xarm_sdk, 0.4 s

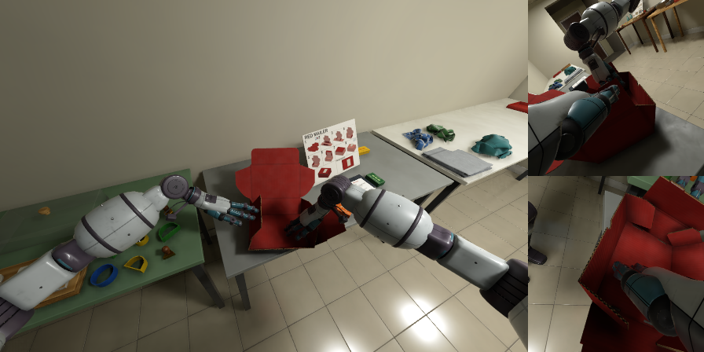R 562 -229 822, -4 -39 -92, 12 91 -39, 35, tips 72 128 92, 38 177 119, 6 190 126. L 566 155 890, 2 -15 -99, -9 99 -15, 33, tips 72 -128 92, 37 -174 124, 6 -190 124. Base. Head 0 42. Camera 157 0 1515, 74 0 -67, 0 -100 0
right.set_servo_cartesian([562.3, -228.9, 822.3, -157.1, 0.6, 172.9])
right.set_gripper_position(250)
right.move_thumb(72.2, 127.9, 91.6)
right.move_index(38.0, 176.9, 118.9)
right.move_middle(6.4, 189.8, 125.7)
left.set_servo_cartesian([565.8, 155.2, 889.8, -171.4, 0.4, -174.9])
left.set_gripper_position(239)
left.move_thumb(72.4, -127.9, 91.5)
left.move_index(36.9, -173.9, 124.0)
left.move_middle(6.1, -189.6, 124.0)
base.move(0.0, 0.0, 0.0)
head.move(-0.1, 42.1)

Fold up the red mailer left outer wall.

right.set_servo_cartesian([560.0, -232.2, 815.5, -153.8, -0.3, 173.4])
right.set_gripper_position(222)
right.move_thumb(72.4, 127.8, 91.7)
right.move_middle(9.3, 181.8, 133.8)
left.set_servo_cartesian([560.0, 180.0, 891.2, -171.9, 0.2, -172.9])
left.set_gripper_position(241)
left.move_thumb(72.3, -128.2, 91.6)
left.move_index(37.3, -177.0, 119.0)
left.move_middle(6.0, -189.1, 125.3)
base.move(0.1, 0.0, 0.0)
